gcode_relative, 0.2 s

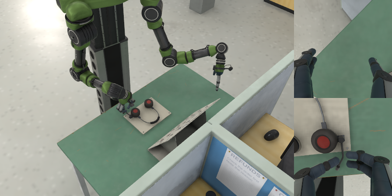R 281 -96 904, 0 0 -100, 16 -99 0, 13, tips 0 -16 129, 12 15 130, -12 14 130. L 416 535 944, 0 0 -100, 78 -62 0, 126, tips 0 75 145, 12 -74 146, -12 -74 147. Base. Camera 1346 -614 2307, -57 36 -74, 53 85 0

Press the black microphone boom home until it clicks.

T1 G91 G1 X0.0 Y0.0 Z0.0 A0.0 B0.0 C0.0 S14.1
